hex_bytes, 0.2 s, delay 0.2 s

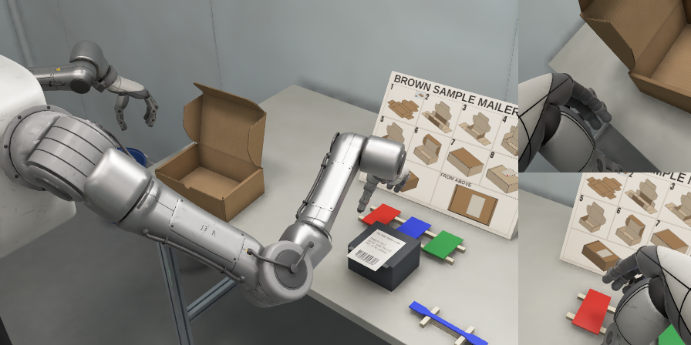R 193 915 1216, -28 93 22, 67 2 75, 98, tips 9 -6 134, 25 109 135, 6 108 136, -12 109 131. L -408 897 1579, -8 100 -4, -89 -9 -44, 54, tips 13 -16 134, 25 -86 135, 6 -86 135, -11 -86 131. Base. Camera 1846, -4 57 82, 100 8 0

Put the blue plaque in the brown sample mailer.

6C29268047CA65E8230047FD7EF7FF8008117FF80081B80080080E8008008008008008008007A9800800800800800800800800800800800800800800800
